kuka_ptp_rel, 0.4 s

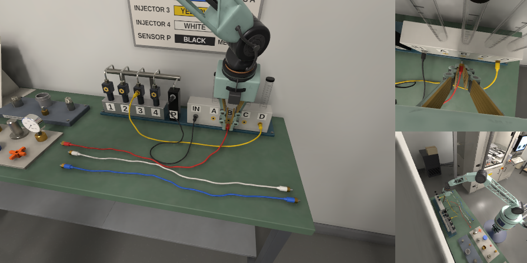R joints 47 54 71 19 45 -60, 787 -706 70, 31 1 -95, 0 -100 -1, 12. Torso joints 129. Base. Camera 160 -681 508, 78 11 -61, 16 -99 3

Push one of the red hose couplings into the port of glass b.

PTP_REL {A1 -0.25, A2 0.49, A3 -0.92, A4 -0.30, A5 0.38, A6 0.38}
GRIP(0.1)
